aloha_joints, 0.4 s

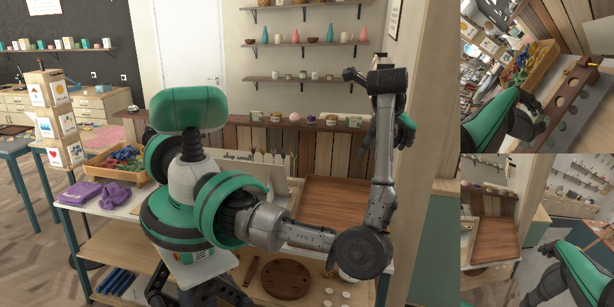R joints 87 69 -22 103 -86 114 -143, 362 -342 605, -1 26 -97, 100 0 -1, 96, tips 15 -12 123, 21 106 124, 4 106 125, -13 107 122, -28 104 102. L joints 53 87 -73 60 58 -73 92, 277 790 159, -11 1 -99, 33 -94 -4, 15, tips 15 -31 124, 24 -58 125, 5 -63 124, -10 -43 56, -22 -42 51. Torso joints 355. Base. Camera -322 -779 924, 47 79 -40, 85 -53 -5
[0.932, 1.515, -1.281, 1.050, 1.006, -1.279, 1.610, 0.15, 0.015, -0.031, 0.124, 0.024, -0.058, 0.125, 0.005, -0.063, 0.124, -0.010, -0.043, 0.056, -0.022, -0.042, 0.051, 1.518, 1.213, -0.383, 1.789, -1.508, 1.992, -2.498, 1.00, 0.015, -0.012, 0.123, 0.021, 0.106, 0.124, 0.004, 0.106, 0.125, -0.013, 0.107, 0.122, -0.028, 0.104, 0.102, 0.355, 0.000, 0.000, 0.000]

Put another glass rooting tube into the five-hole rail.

[0.919, 1.495, -1.287, 1.023, 1.009, -1.259, 1.613, 0.00, 0.015, -0.050, 0.118, 0.022, -0.052, 0.122, 0.005, -0.051, 0.119, -0.010, -0.043, 0.056, -0.021, -0.041, 0.051, 1.521, 1.209, -0.385, 1.790, -1.510, 1.994, -2.494, 1.00, 0.015, -0.012, 0.123, 0.021, 0.106, 0.124, 0.004, 0.106, 0.125, -0.013, 0.107, 0.122, -0.028, 0.104, 0.102, 0.355, 0.000, 0.000, 0.000]
